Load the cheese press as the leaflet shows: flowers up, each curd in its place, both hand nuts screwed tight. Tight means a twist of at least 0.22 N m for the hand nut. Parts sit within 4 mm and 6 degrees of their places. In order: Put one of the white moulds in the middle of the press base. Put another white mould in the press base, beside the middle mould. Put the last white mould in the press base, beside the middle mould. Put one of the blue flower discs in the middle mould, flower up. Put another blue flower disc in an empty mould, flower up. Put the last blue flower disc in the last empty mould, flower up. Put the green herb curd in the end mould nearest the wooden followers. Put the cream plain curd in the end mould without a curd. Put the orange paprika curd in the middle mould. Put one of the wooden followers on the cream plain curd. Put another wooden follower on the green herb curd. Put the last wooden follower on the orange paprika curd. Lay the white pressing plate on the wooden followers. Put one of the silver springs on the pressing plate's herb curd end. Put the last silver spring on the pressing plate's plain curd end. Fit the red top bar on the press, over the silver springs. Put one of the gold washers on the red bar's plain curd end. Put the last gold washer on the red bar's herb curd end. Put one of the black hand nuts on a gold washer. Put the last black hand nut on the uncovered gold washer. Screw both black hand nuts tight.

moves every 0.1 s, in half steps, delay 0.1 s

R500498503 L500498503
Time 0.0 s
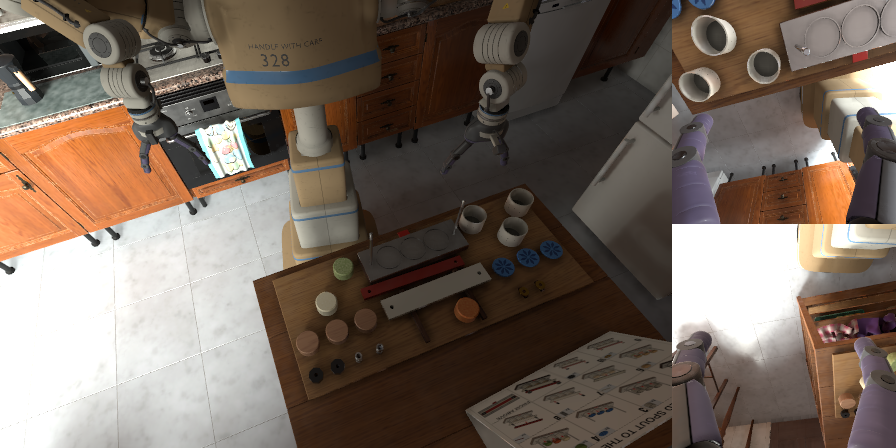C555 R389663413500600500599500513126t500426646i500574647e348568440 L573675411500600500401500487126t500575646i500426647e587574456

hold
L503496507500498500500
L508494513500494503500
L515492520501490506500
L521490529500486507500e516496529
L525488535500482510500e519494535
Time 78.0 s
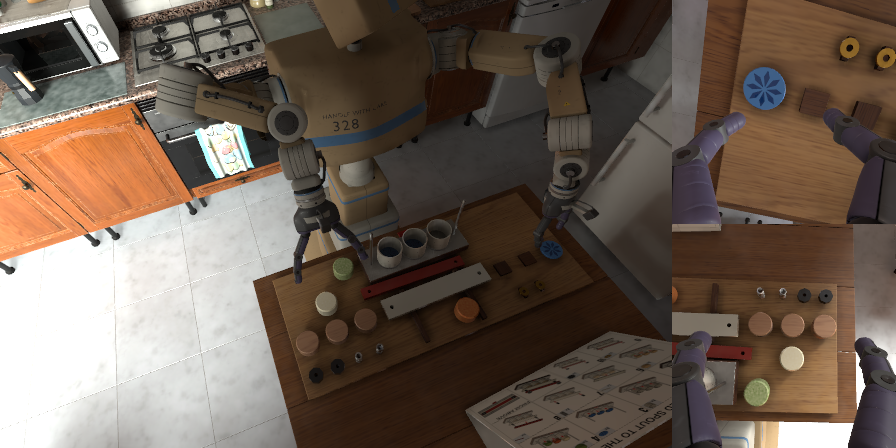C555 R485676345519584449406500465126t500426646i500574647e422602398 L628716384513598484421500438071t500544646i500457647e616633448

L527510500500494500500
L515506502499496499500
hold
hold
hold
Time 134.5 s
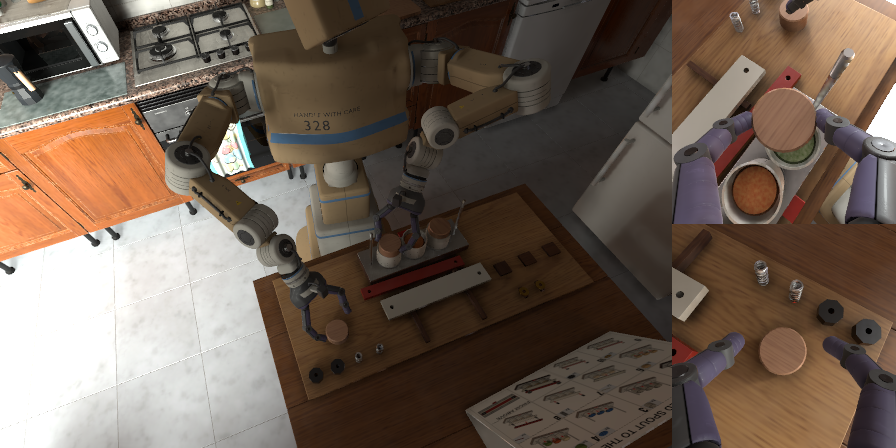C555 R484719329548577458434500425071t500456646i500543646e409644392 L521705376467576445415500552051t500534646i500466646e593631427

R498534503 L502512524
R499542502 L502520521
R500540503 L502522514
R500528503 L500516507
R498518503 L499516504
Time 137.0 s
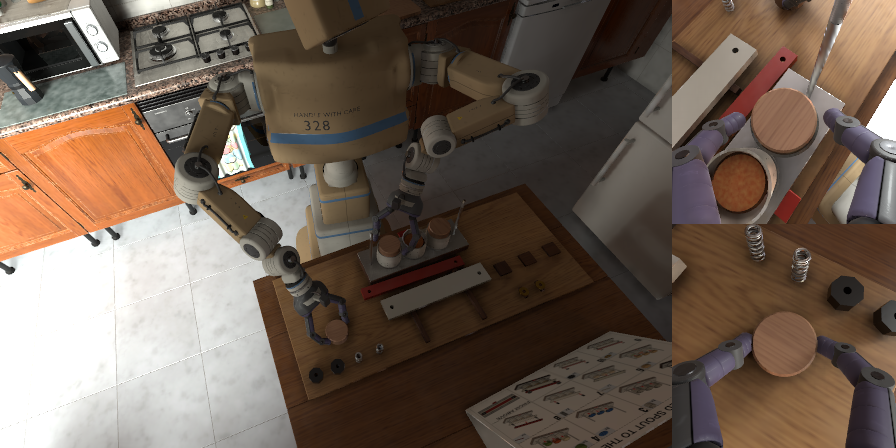C555 R483731329548577457434500425051t500466646i500534646e410652391 L521714380467576445415500552071t500544646i500457646e594637425

L500472503500498500500
L503472502501496498500
L507472500504490498500
L512474497505484496500e480464500
L520474493508476496500
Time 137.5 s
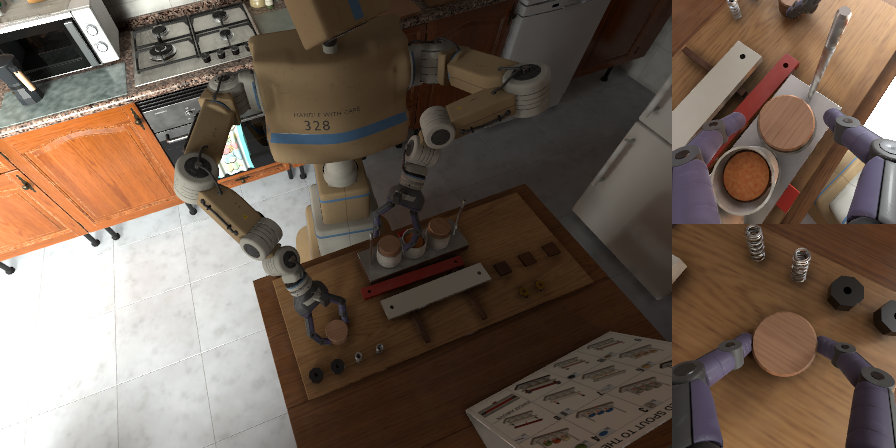C555 R483731329548577457434500425051t500466646i500534646e410652391 L522708380469577445413500549071t500544646i500457646e593632426

L527476490511470496500
L530478490514464495500
L530482490514464495500
L529484492514464495500
L529486492514464495500
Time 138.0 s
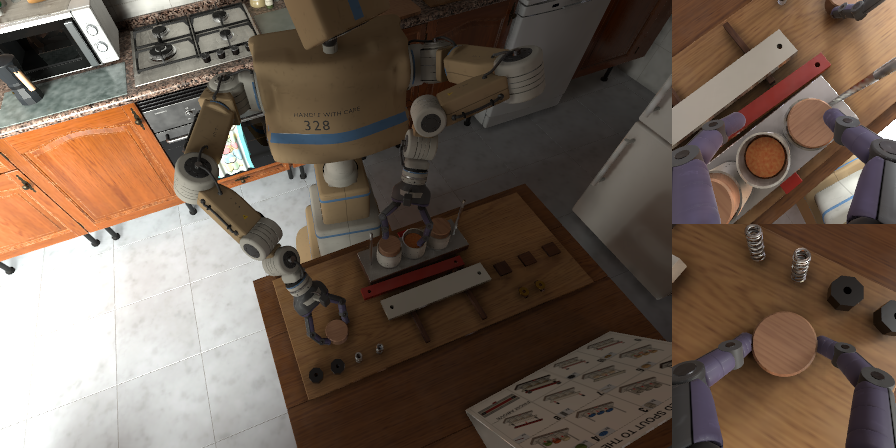C555 R483731329548577457434500425051t500466646i500534646e411652391 L530703377488584447402499521071t500544646i500457646e585621426

L528490493514464498500
L526492492513464500500
R500488503 L526494492513464500500
R502476504 L528494493513464500500t500499500i500501500e472486497
R511464506500498500500 L526496495514464501500e469476502
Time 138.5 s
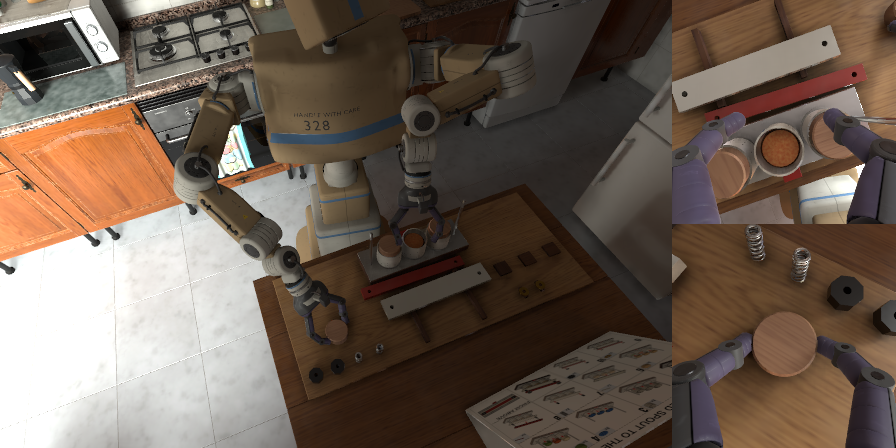C555 R483731329548577457434500425051t500466646i500534646e410652391 L537701375503590456400499491071t500544646i500457646e580619425

R524454511500496500500 L525494494513464502500e472480501
R546446522500494500500 L526496492512464504500
R564442531500492500500 L528498493512464504500
R580442540500488500500 L529500494514464505500
R584446548500486500500 L526502495512464507500e484502495
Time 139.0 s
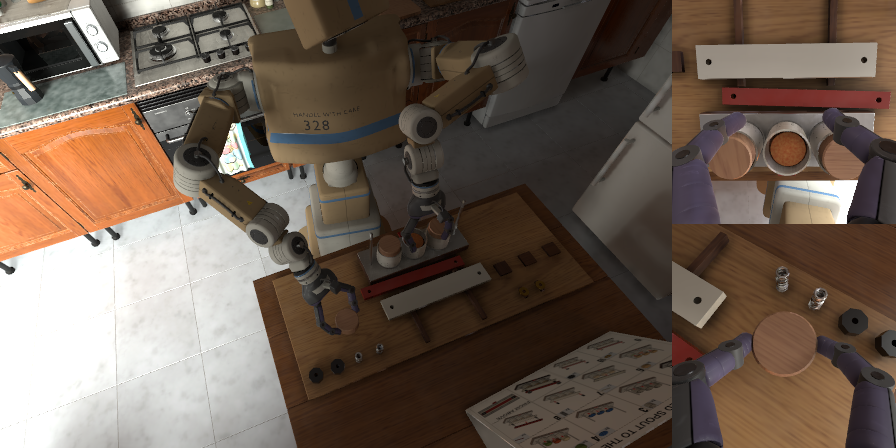C555 R492719333550576459437500423051t500466646i500534646e414644391 L544701373513595471409500459069t500543646i500457646e574616425

R585452557500484500500 L525502494511464508500e484500495
R580456563500484500500 L525500494510466507500
R578462569500482500500 L526502495510466507500
R576470572500480500500 L526504495510464510500
R574474578500480500500 L526504495509464512500
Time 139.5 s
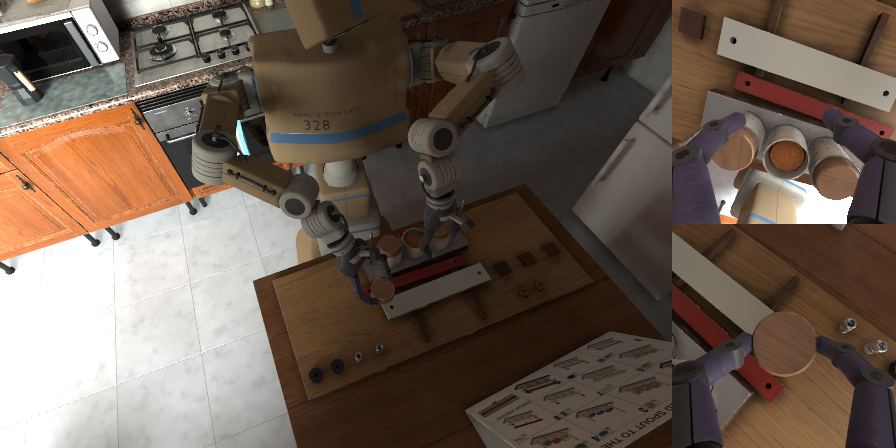C555 R515708348555577467449500414051t500466646i500534646e427637393 L551702371513598486427500432069t500543646i500457646e572617423

R570478583500482500500 L525506496507464510500t500499500
R563484585501482498500 L525506496507464510500
R555490584501484498500 L525506496507466510500
R545496576500486500500 L525506496506466512500e502516494
R537500568500490500500 L527510498506464512500e505514496
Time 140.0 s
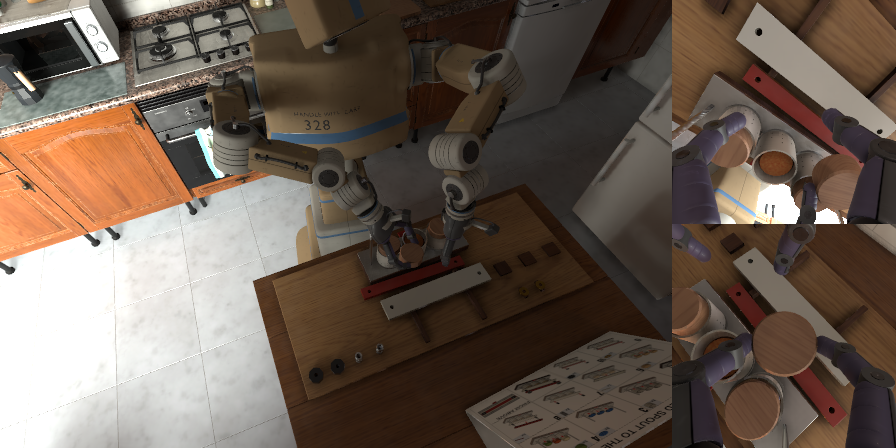C555 R533703369560577477464501407051t500466646i500534646e438634396 L558704369506600497453500412069t500543646i500457646e574622421

R526502555501492498500 L528510496503464512500
R516504545 L527510498503464512500
R509504532500496500500 L525512496502466514500
R503504520 L527514498502464514500
L528516499500464513500
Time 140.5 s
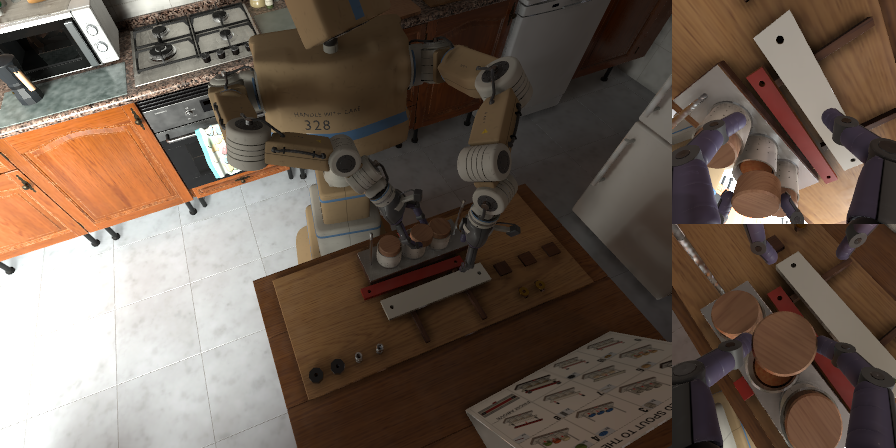C555 R540705383561577481470500405051t500466646i500534646e444634398 L566708367492600501488500401069t500543646i500457646e580628421

L528518499500464513500
L528518499499466514500
L528518499498468513500
L529520502497470510500
L524520501496474509500
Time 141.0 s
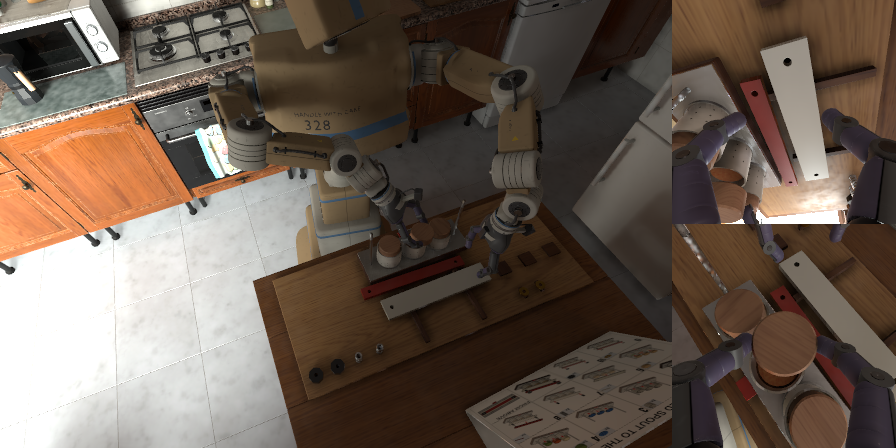C555 R540705383561577481470501405051t500466646i500534646e444634398 L574713366481598497517500401069t500543646i500457646e589633423

R498498503 L520518500497480508500
L517514500498484506500
L509510502499490504500
L503506502499494502500
hold
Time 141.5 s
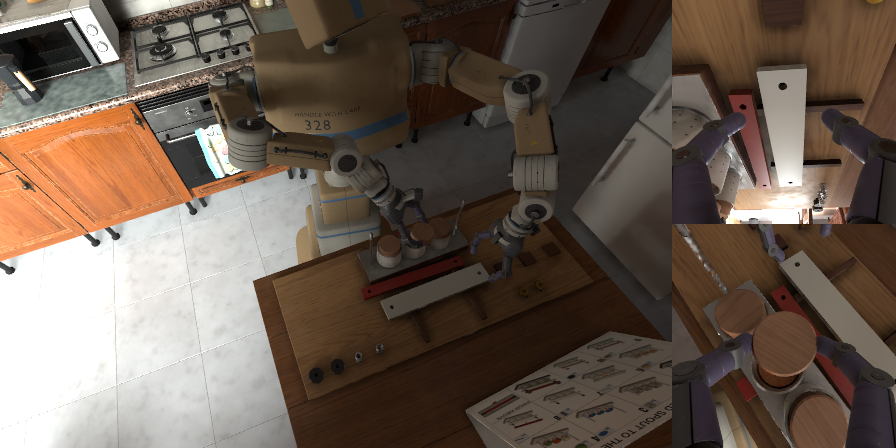C555 R541705383561577481470501405051t500466646i500534646e444635398 L580718365476597491534500406069t500543646i500457646e596638426

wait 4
L496496505
hold
hold
hold
R491498508
R485502514
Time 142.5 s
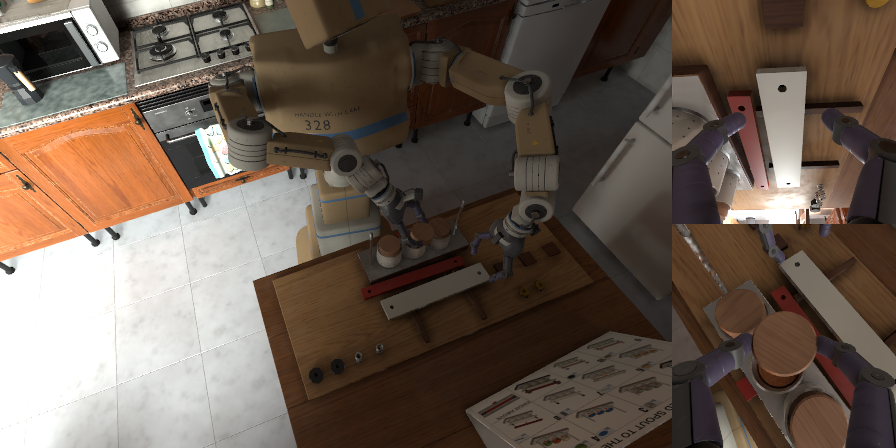C555 R541705383561577481470501405051t500466646i500534646e444635398 L580719365476597491535500406069t500543646i500457646e596638426

R481512516
R482520514500502500500
R489520512
R495518506 L496498505
R498516503
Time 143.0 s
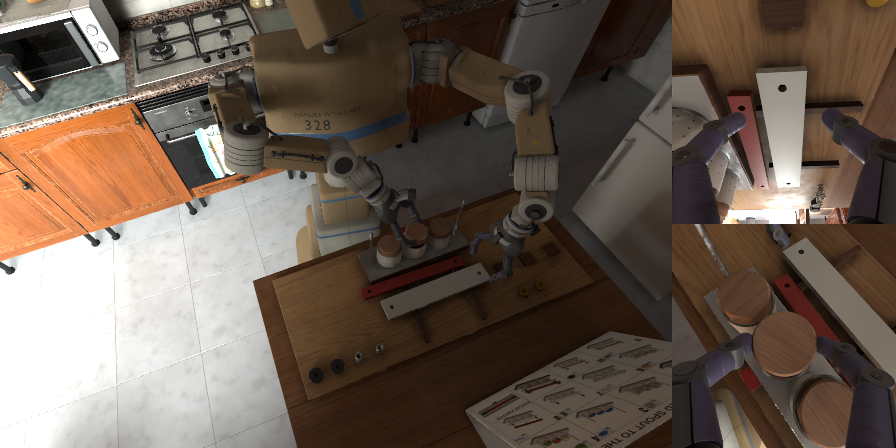C555 R537710386561577481469501405051t500466646i500534646e442637396 L580719365476597491535500406069t500543646i500457646e596638426

R496514502
R496510502
R498510503
R499504502
hold
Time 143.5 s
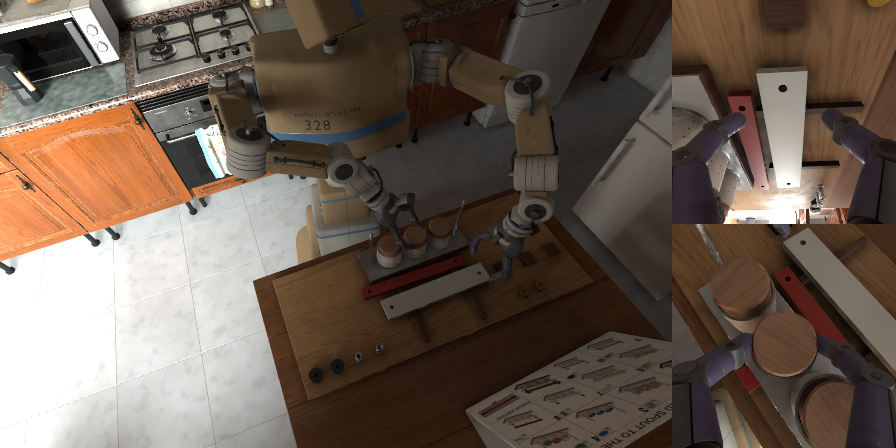C555 R537714386561577481469501405051t500466646i500534646e443639396 L579719365476597491535500406069t500543646i500457646e596638426

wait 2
Rt500507499i500489498
Rt500501500i500499500
Rt500498500i500502500
Rt500496500i500504500
Rt500491500i500509500
R498498503
Ri500505500
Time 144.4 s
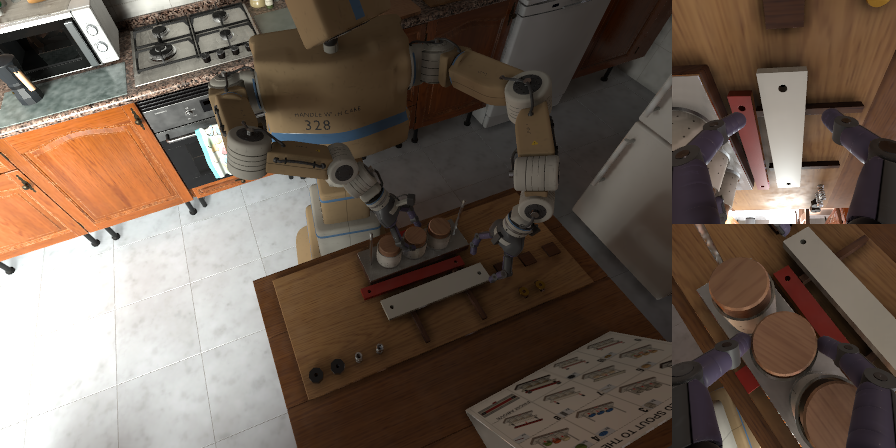C555 R537714386561577481469500405065t500459646i500540646e443639396 L579719365476597491535500406069t500543646i500457646e596638426

hold
R496492502
R496484502
R497472500
R496464499
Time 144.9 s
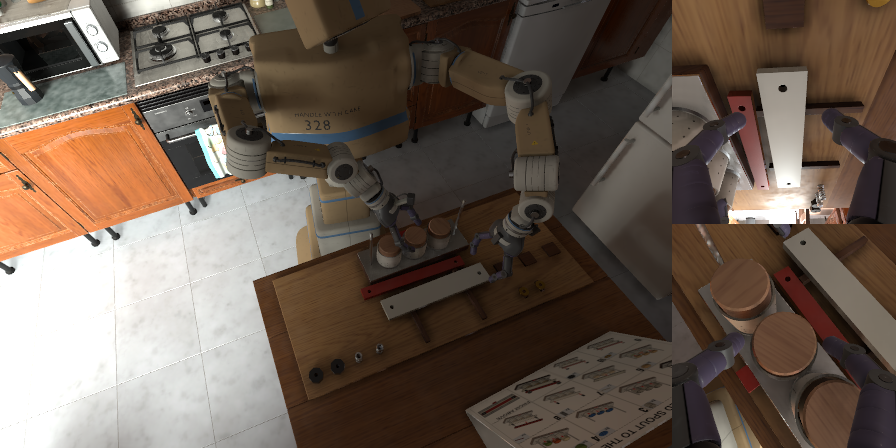C555 R537713386561577481469500405071t500456646i500543646e442638396 L579719365476597491535500406069t500543646i500457646e596638426

R486458492
R471456478
R452456464
R434458455
R416462455e420474493
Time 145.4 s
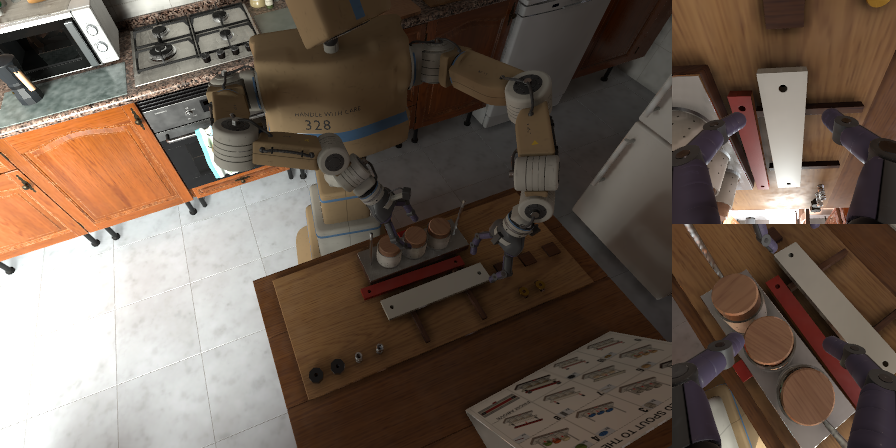C555 R530702380561577481469500405071t500456646i500543646e432631395 L579719365476597491535500406069t500543646i500457646e596638426

R406468462
R403472472
R398478483
R396486495
R399490504
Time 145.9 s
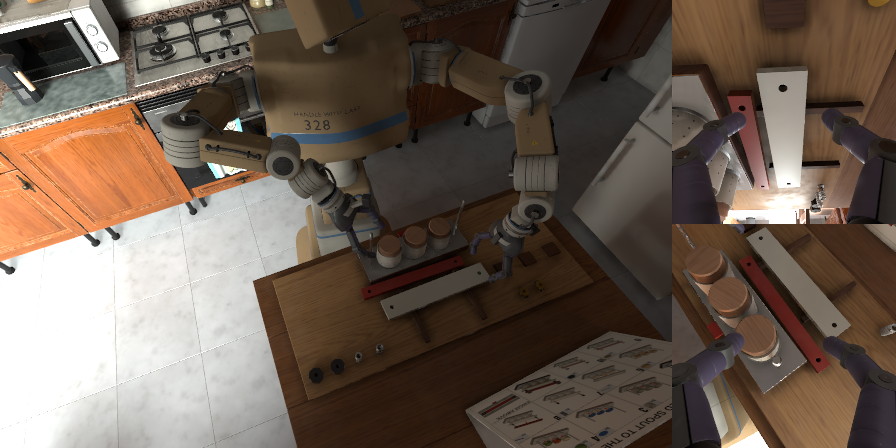C555 R505695372562576480469500405071t500456646i500543646e406627396 L579719365476597491535500406069t500543646i500457646e596638426

R410494513
R421498518
R437502520
R452504521
R467504518
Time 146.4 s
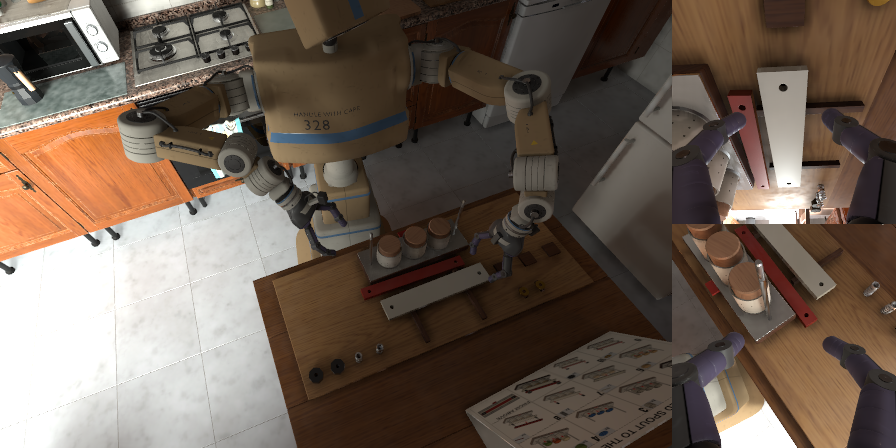C555 R484694375562576480469500405071t500456646i500543646e387628402 L579719365476597491535500406069t500543646i500457646e596638426

R479502512
R490502507
hold
hold
hold
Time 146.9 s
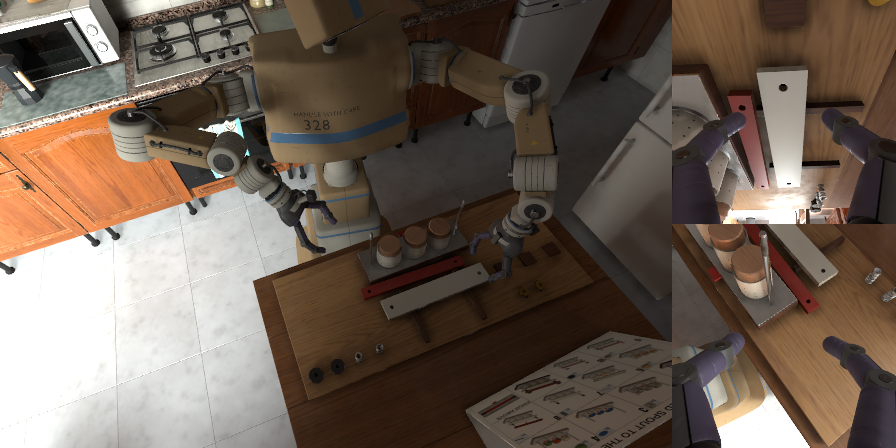C555 R480695377561577481469500405071t500456646i500543646e385629403 L579719365476597491535500406069t500543646i500457646e596638426

B501503504
B503510519
B506520537
B509528550
B510531555
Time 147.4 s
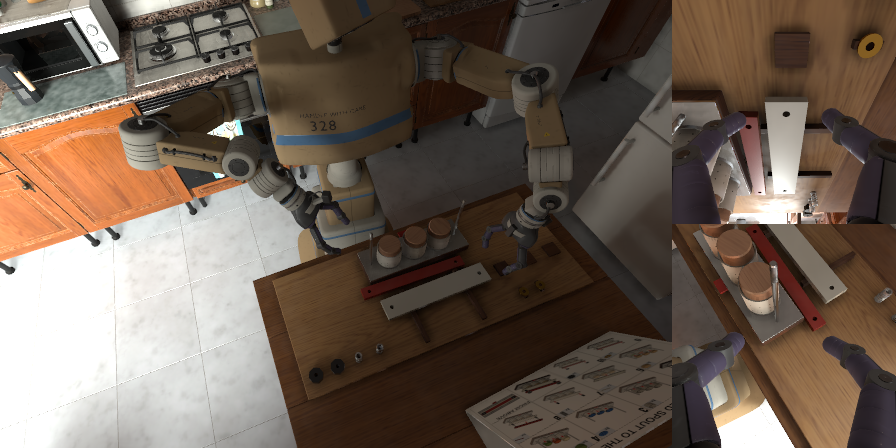C555 R493695376563576485477501403071t500456646i500543646e394629397 L592718372477597489541500409069t500543646i500457646e603638432

B508527549
R493496504 B506519534
B503509516
hold
hold
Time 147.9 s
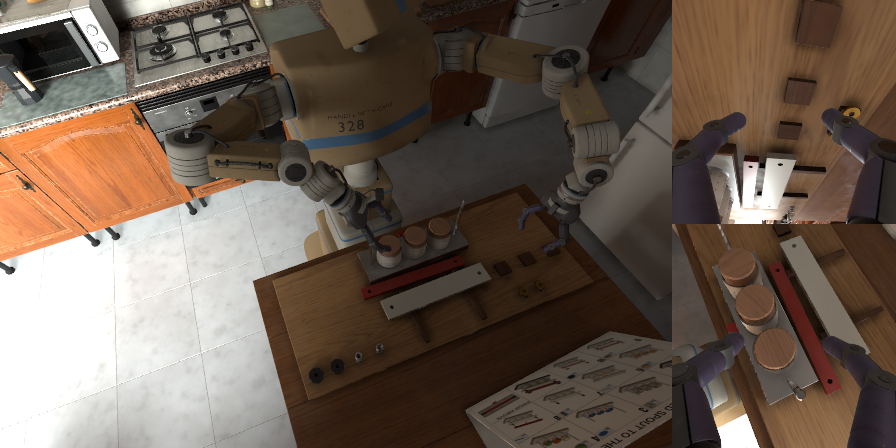C555 R517695377564577493489500401071t500456646i500543646e418629383 L617719385478597486552500415069t500543646i500457646e621638448

hold
hold
hold
hold
hold
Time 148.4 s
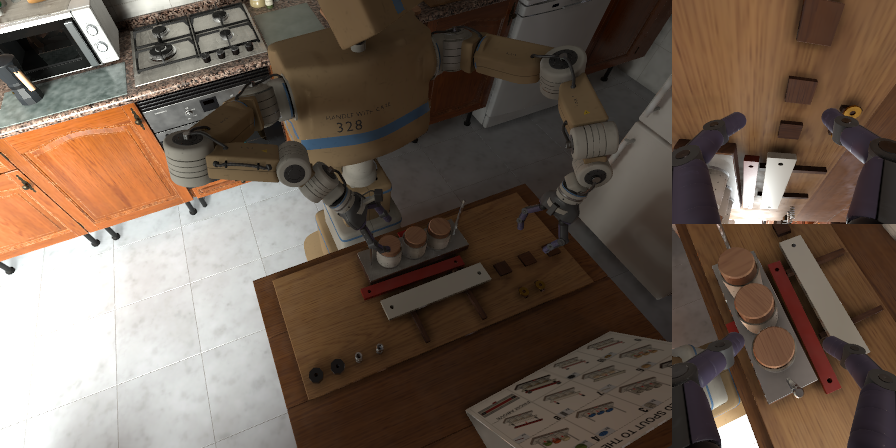C555 R517695377564577493489500401071t500456646i500543646e418629383 L617719385478597486552500415069t500543646i500457646e621638448

L497496503
hold
hold
R499496501500502500500 L494496500
R497496503500504503500 L486492496499502501500
R494494503501510504500 L474488489497504503500
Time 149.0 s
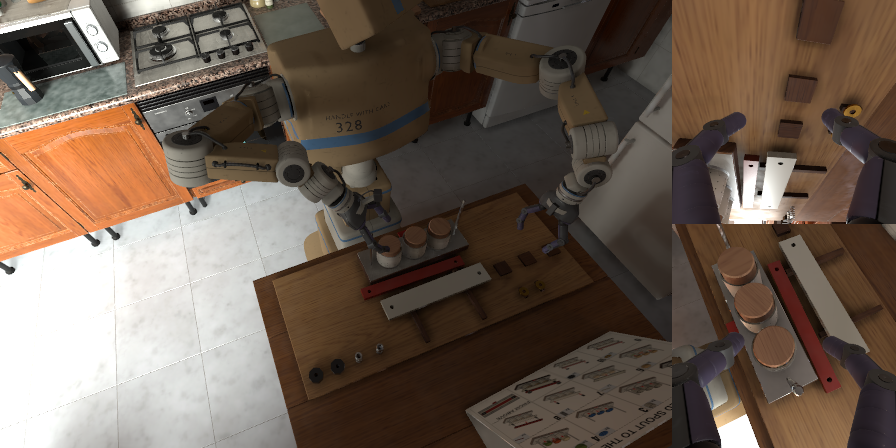C555 R517695377564577493488501401071t500456646i500543646e418628383 L616719384478597486552500415069t500543646i500457646e621638447

R494492500501516507500 L459486478498506504500
R493492495501524510500 L441486467497508508500
R493494493502530511500t500501500 L423486459494512511500
R493494493504532513500 L413488457492516512500
R495496491505534514500 L413492460494516511500
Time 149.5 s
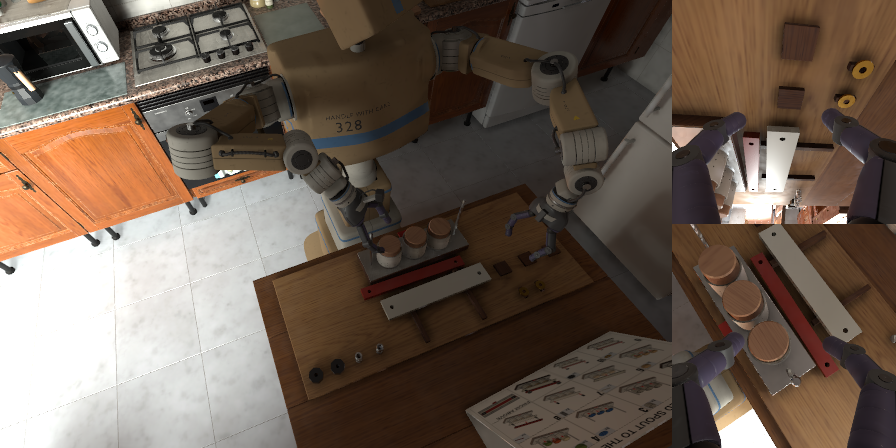C555 R515694375555582482468501405071t500456646i500543646e425622384 L601715375470594485545500411069t500543646i500457646e611639439

R499498490505536514500 L418498466494512511500
R500500492506534513500i500499500 L429504472495508510500
R502500493506534513500 L444508480497506505500
R500500492506534513500 L454510487498506504500
R500500492508534512500 L469510495
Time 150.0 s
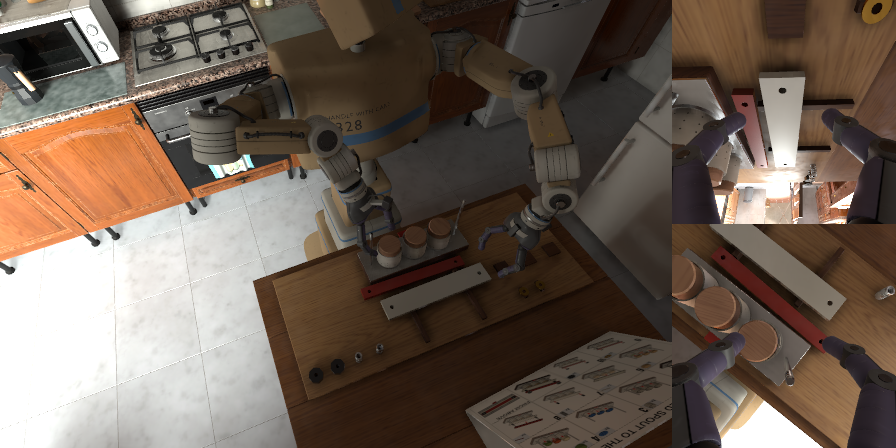C555 R515695372537589473440501420070t500457646i500543646e439616386 L582717366462591486536500407069t500543646i500457646e600642432

R502502493511534512500t500501500 L482510500
R503502492511536512500 L491506502499500501500
R503502492509536510500
R503502492511534509500
R502502493512534508500i500499500
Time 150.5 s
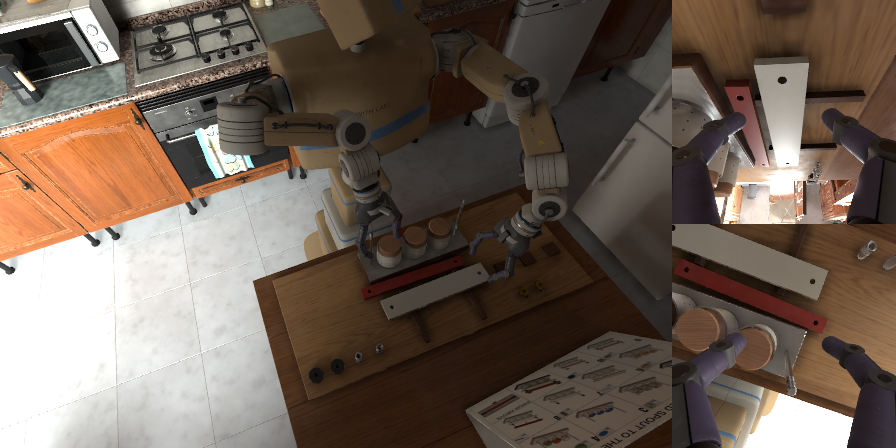C555 R515696369519594473418500443069t500457646i500543646e451615387 L579719365460591486535500406069t500543646i500457646e599643432

R502502493512534508500
R502502493511534506500e540500512
R502504490512534505500e540494515
R502502490514534504500t500501500i500499500e538500512
R502502490514534504500t500503500i500495500
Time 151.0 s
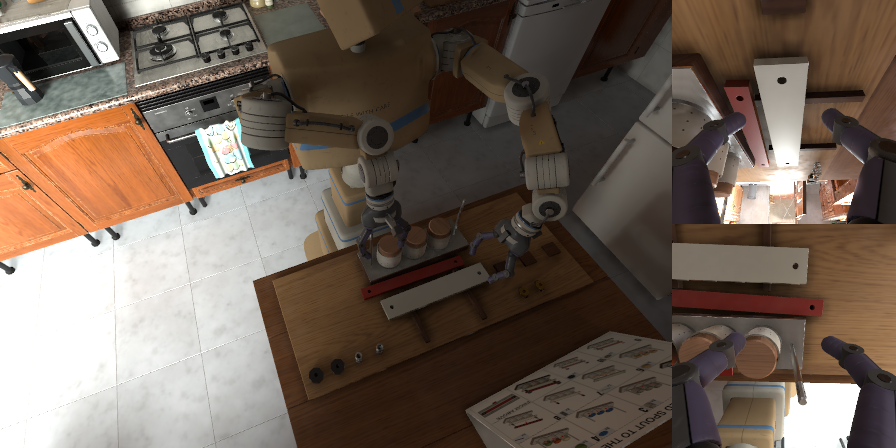C555 R515698366507598480405500469068t500457646i500542646e459614390 L579719365460591486535500406069t500543646i500457646e599643432

R500504492514534504500t500506500i500491500
R502504490513534502500t500501500i500500501e534512508
R502504490513534499500i500502500e531510507
R502504490514536498500
R499504490514534498500
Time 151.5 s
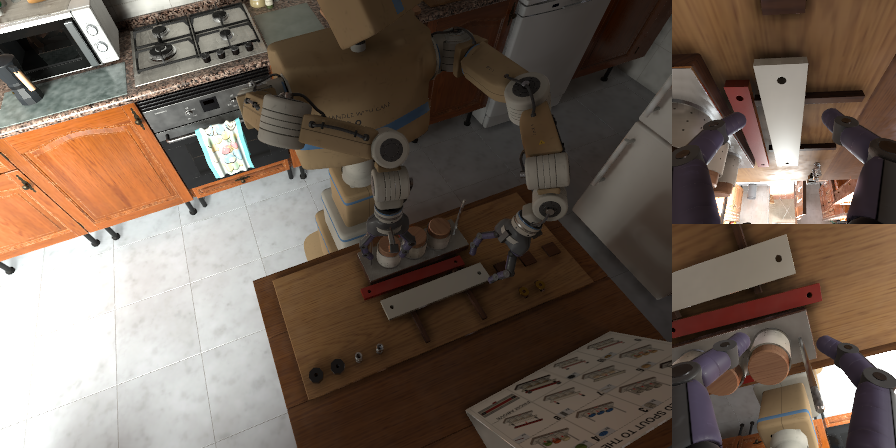C555 R516699364500600492400500500062t500460646i500539647e467616392 L579719365460591486535500406069t500543646i500457646e599643432

R499506490514534498500
R501506489514534498500
R501506489513534496500
R501506489512536495500
R499508490513534494500
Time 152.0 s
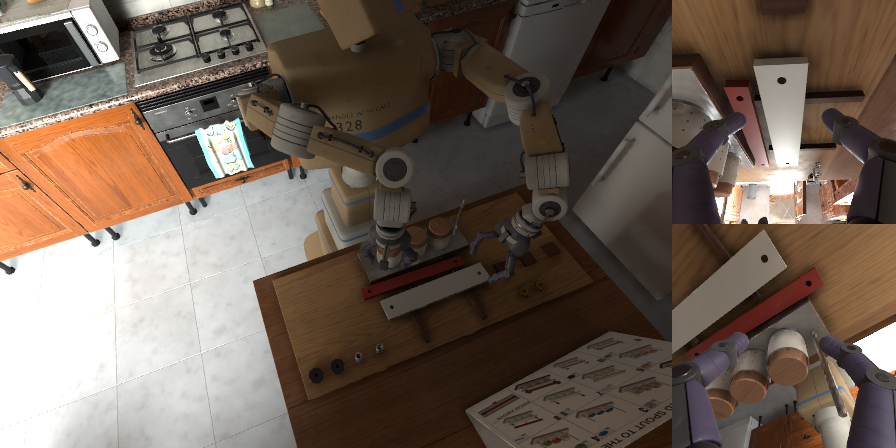C555 R518701360503600507406500535064t500459646i500540647e473624391 L579719365460591486535500406069t500543646i500457646e599643432

R499508490513534494500e510524496
R499510490512536492500e502520493
R499510490512534492500e496522490
R501510489512534489500e496530487
R502512487510534491500e495530486
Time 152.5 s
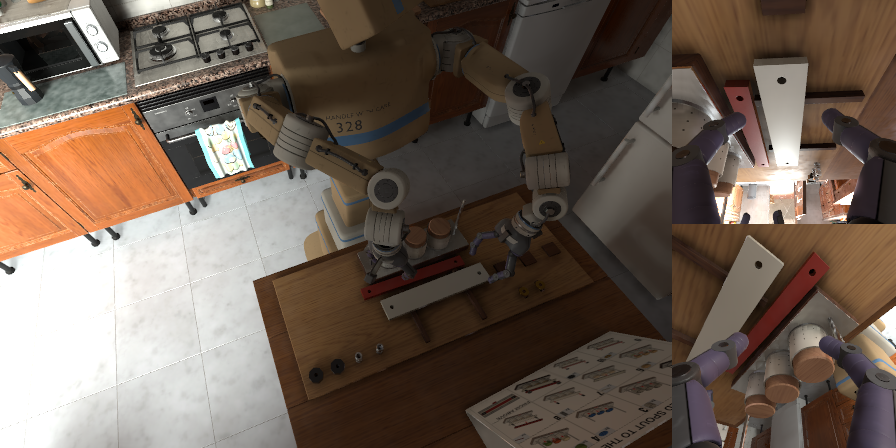C555 R519704357511598516420500560064t500459646i500540647e473628389 L579719365460591485535500406069t500543646i500457646e599643432

R501514486509534489500e489530485
R502516485509534489500e487532482
R504518483508534488500e485534484
R505520482508534488500
R505524482506530489500
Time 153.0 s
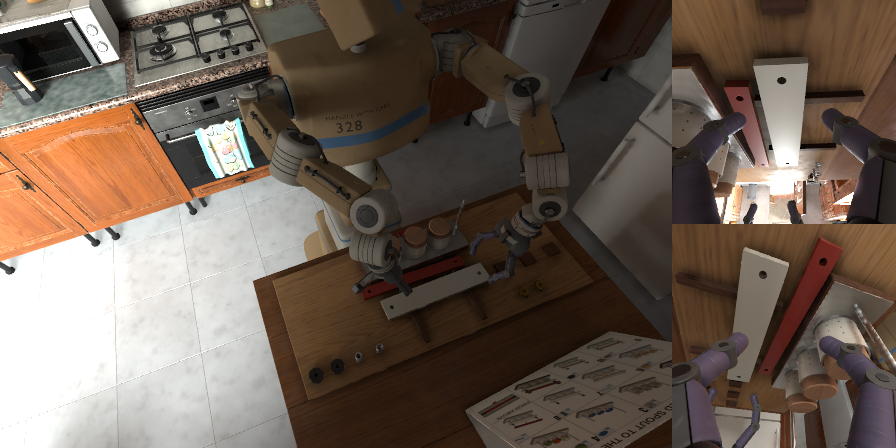C555 R521708351526595519443500582064t500459646i500540647e469635385 L579719365460591486535500406069t500543646i500457646e599643432

R507526481503526489500
R508528482502520490500
R505530485502516493500
R505526490502512496500
R501518499500508497500
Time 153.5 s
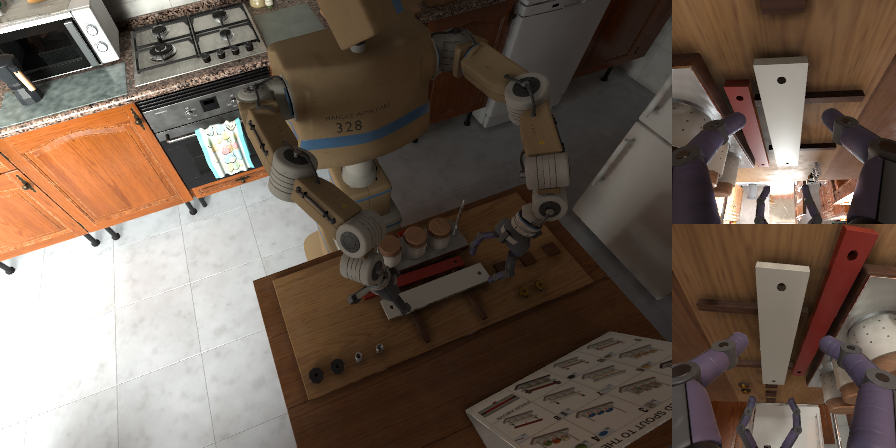C555 R523716345538591516462500592064t500459646i500540647e467643383 L579719365460591486535500406069t500543646i500457646e599643432

R498508504
R497502505
hold
hold
hold
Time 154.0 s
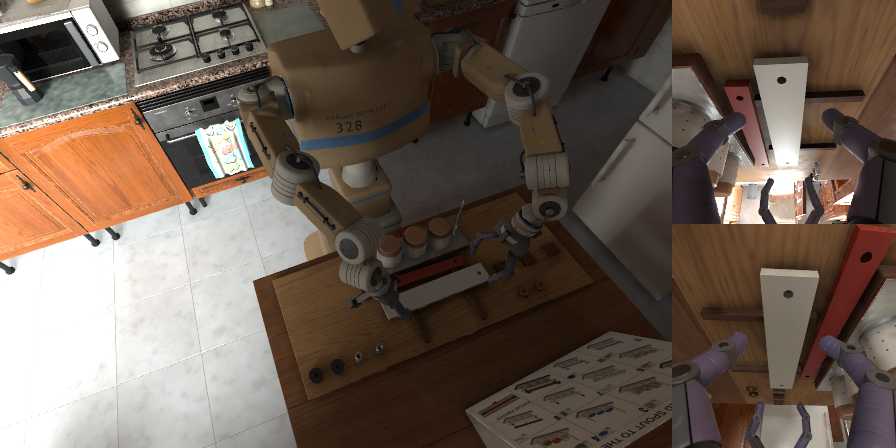C555 R524719344539591515465500594064t500459646i500540647e468646383 L579719365460591486535500406069t500543646i500457646e599643432

hold
L498498507
R495498512 L500498508
L501498510
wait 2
L497498505
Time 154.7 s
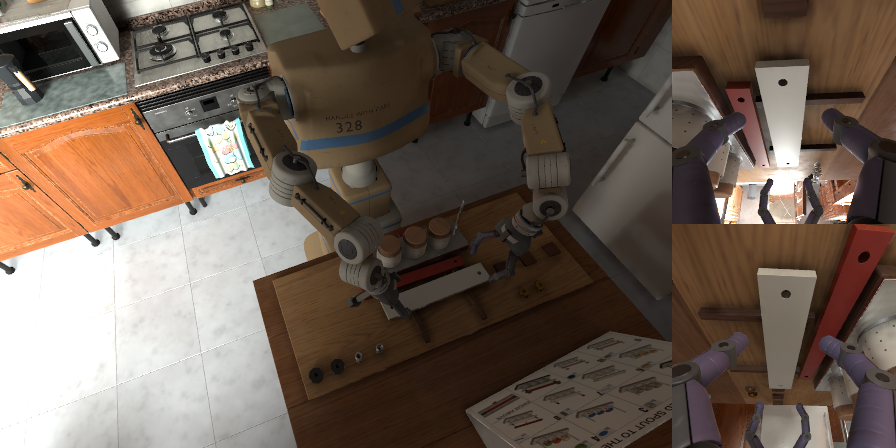C555 R524719345539591515465500594064t500459646i500540647e466646382 L580719366460591485535500406069t500543646i500457646e600643432

R497504508 L497504505
R497512508 L495512507
R495526507 L495526507
R495534507 L495534507
R495536507 L497536505
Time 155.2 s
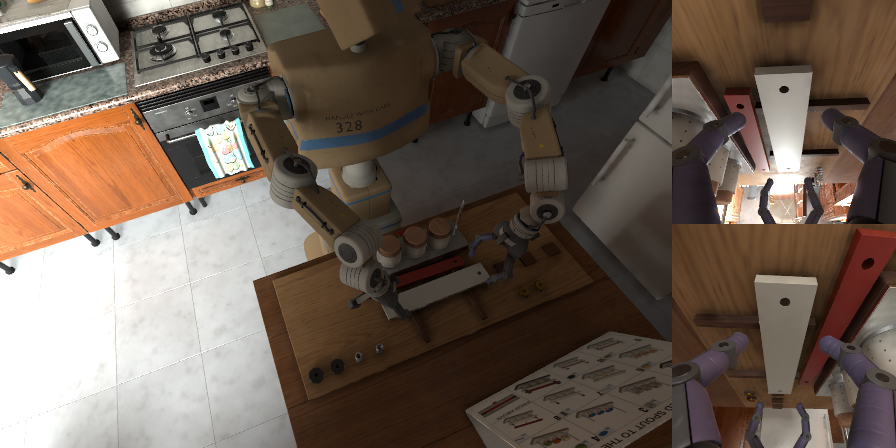C555 R524723345539591515465500594064t500459646i500540647e466647382 L579723366460591486535500406069t500543646i500457646e600645432

R495532507499500499500 L500532506
R497526508 L498526507
R497516505 L497516505
R497510505 L498510507
R498506507 L500506506
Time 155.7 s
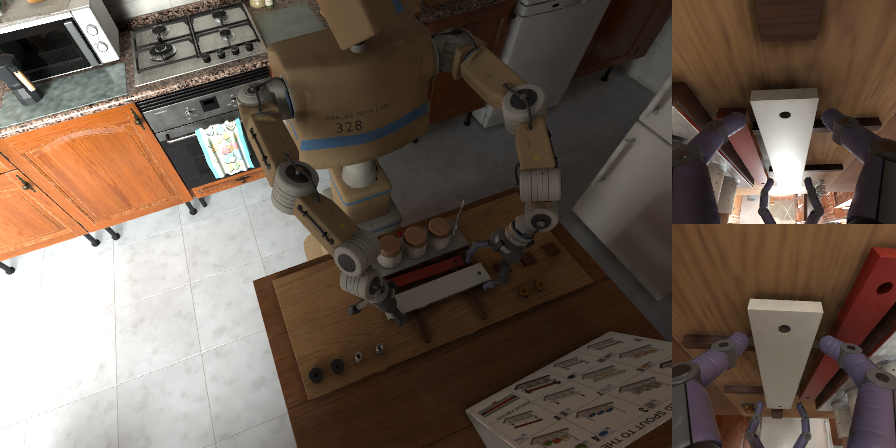C555 R524731345540591515465500594064t500459646i500540647e467653382 L579731366460591486535500406069t500543646i500457646e600651431

L498502504
R495498507
hold
Rt500506500i500494500 Lt500494500i500506500
Rt500512500i500488500 Lt500488500i500512500
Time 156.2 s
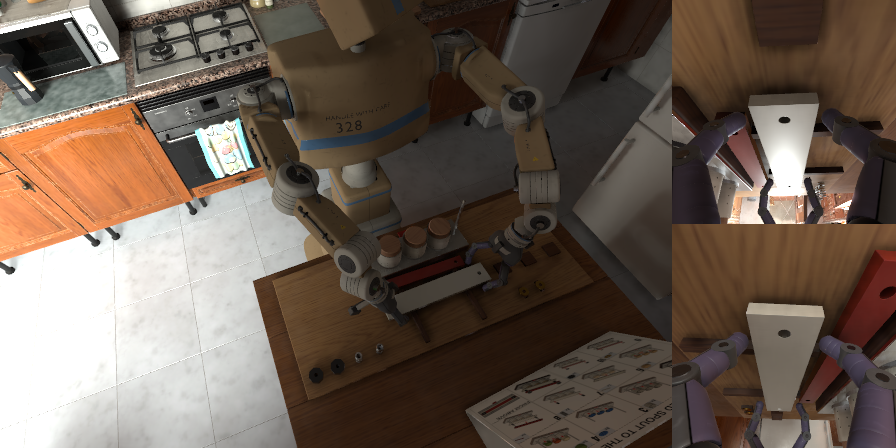C555 R524731345540591515465500594064t500460646i500540647e466653382 L579732366460591486535500406068t500542646i500458646e599651431

Rt500512500i500488500 Lt500488500i500512500
Rt500502500i500496500 Lt500490500i500511500
Rt500510497i500483496 Lt500494498i500510498
Rt500520493i500469489 Lt500484495i500525493
Rt500525491i500463485 L498498507t500475491i500538486
Ri500464486 Lt500474492i500538486
Rt500527491i500461485 Lt500473491i500539485
L498496507
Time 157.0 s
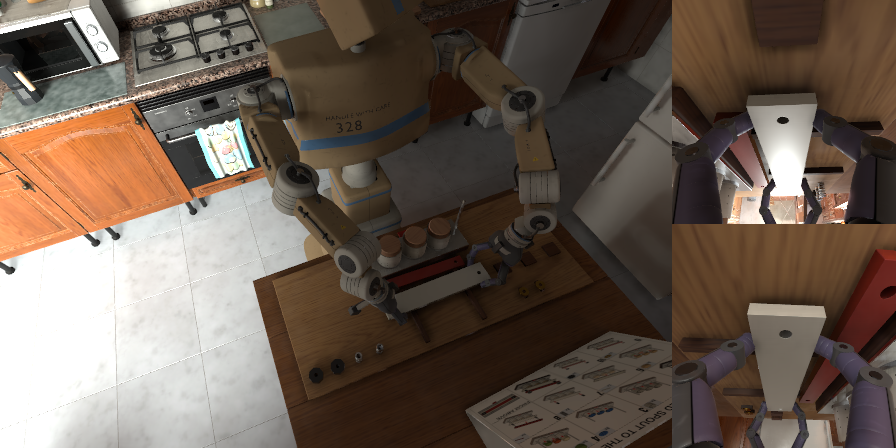C555 R524732345540591515465500594047t500468645i500532646e466653382 L579732366460591486535500406047t500531645i500468646e599651431

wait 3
R495488507 L498488507
R495476507 L498476507
R494456508 L495458507
R488440511 L490440509
R481420512 L482420513
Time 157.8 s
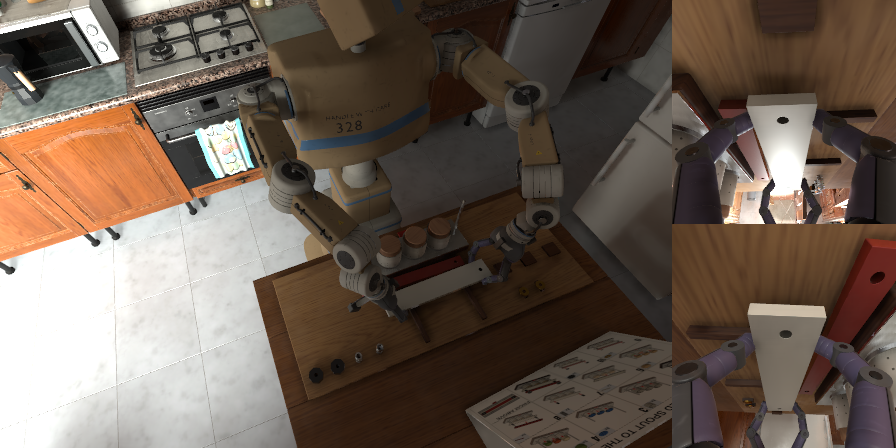C555 R523724345540591514465501594047t500468645i500532646e463648381 L578724366460591485535500406047t500531645i500468646e601646432

R476406518 L478404517
R474398525 L476398524
R476398533e459434502 L476400533
R478404541e456430507 L479406543
R480414550e458438510 L483414550
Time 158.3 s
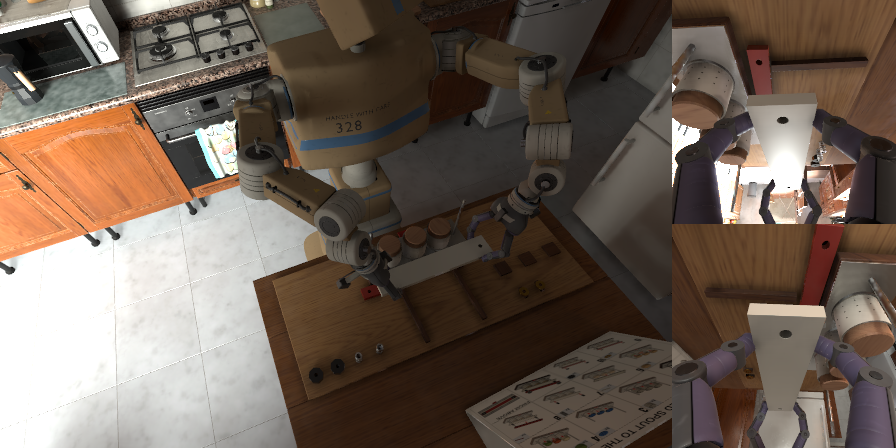C555 R518701349540591514465501594047t500468645i500532646e453636379 L573701370461591485535499406047t500531645i500468646e605634436

R486430556e464454511 L487430555e528458534
R490446555e471464510 L491446553e528466534
R496464549e480476507 L496464549501500501500e525480528
R498476542 L499476544
R500488533 L500488533
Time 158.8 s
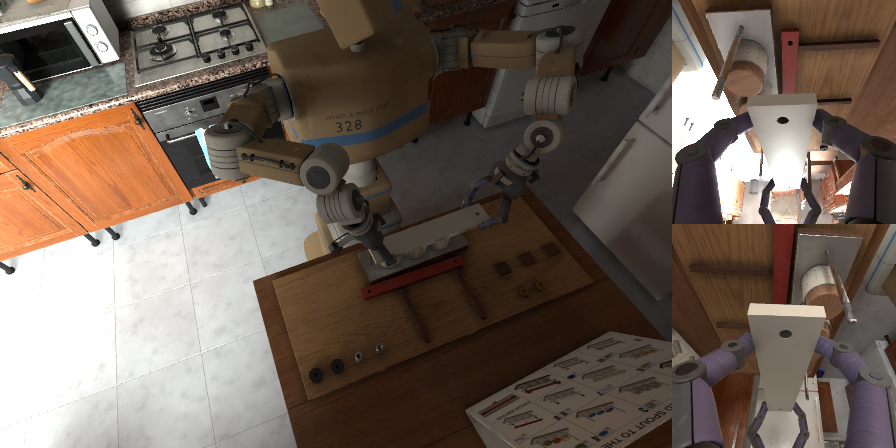C555 R516686362540591514465501594047t500468645i500532646e441623382 L571686383461591484535499406047t500531645i500468646e614624446

R499494523 L500494521
L499498511
L500498506
R498498504
hold
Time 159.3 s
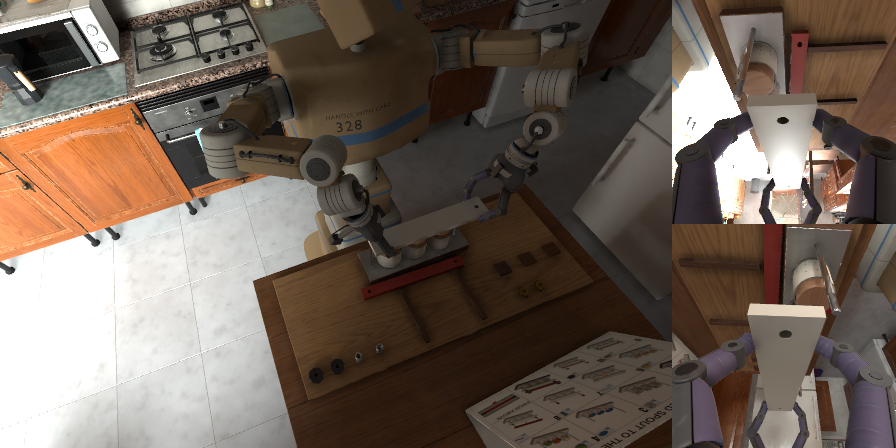C555 R516685365540591515465500594047t500468645i500532646e439623382 L571686386460590485535500406047t500531645i500468646e617624449

hold
R495498510 L497498511
R492498518 L493498519
R487498530 L488498532
R483500542 L485500540
R482502543 L486502542
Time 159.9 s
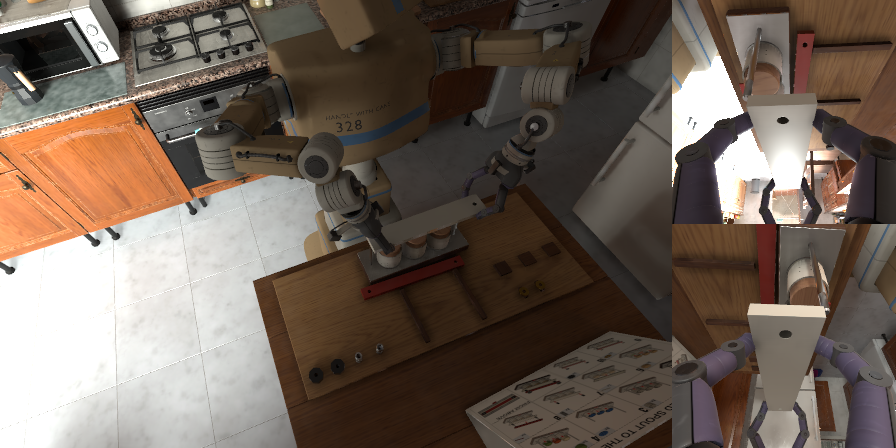C555 R514686370540591514465501594047t500468645i500532646e435624382 L570686391460591485535500406047t500531645i500468646e621625452

R485506537 L488504538
R490508525 L493508525
R494508514 L496508514
R497508505 L498508507
R497508503 L500508503
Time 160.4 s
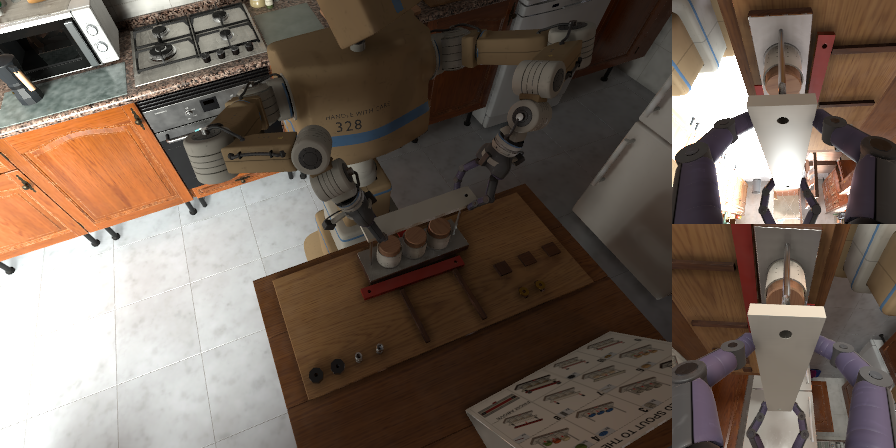C555 R512688376540591514465501594047t500468645i500532646e431626381 L567688397460591485535500406047t500531645i500468646e623627454

R497508503 L500508503
R497506503 L500508503
R499506501 L500506503
R499506501 L500506503
hold
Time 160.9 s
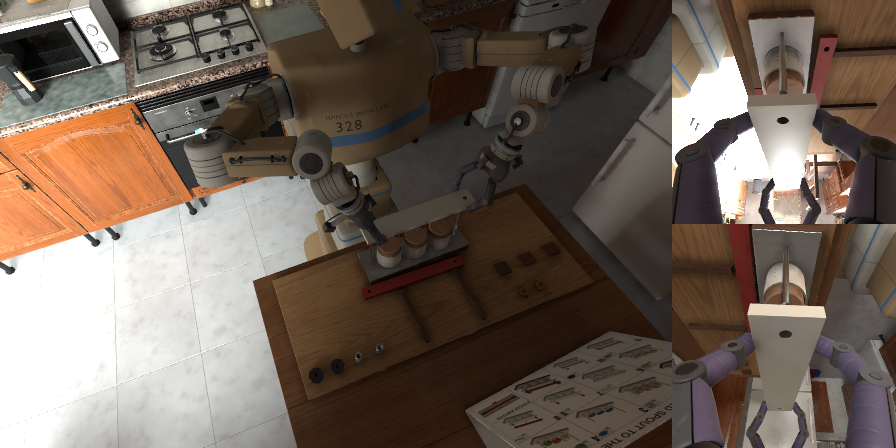C555 R512691376540591515465500594047t500468645i500532646e431628381 L567691397460591485535500406047t500531645i500468646e624629454

hold
R497498503
hold
L500498503
R499506501 L501506501
R499514501 L500514500
R499520501 L500520500
